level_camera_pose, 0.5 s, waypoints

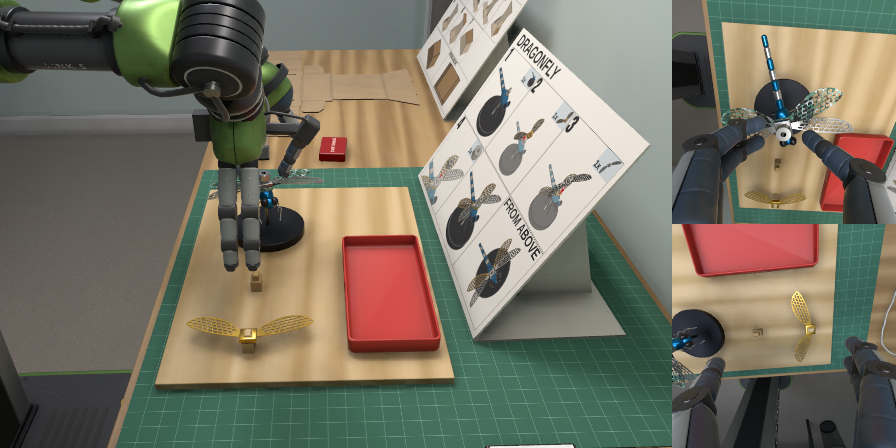R -103 386 605, 0 100 0, 3 0 -100, 126, tips 0 -75 146, 12 74 147, -12 74 147. L -105 421 799, -1 100 0, 100 1 0, 40, tips 0 28 145, 12 -28 146, -12 -28 146. Base. Camera 544, 0 54 84, 100 0 0
R474596401500600500503500400126t500500500i500500500m500500500 L474605450499600500600501500040t500500500i500500500m500500500 B500500500

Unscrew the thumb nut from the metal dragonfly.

L475605450499600499596500472040i500499500
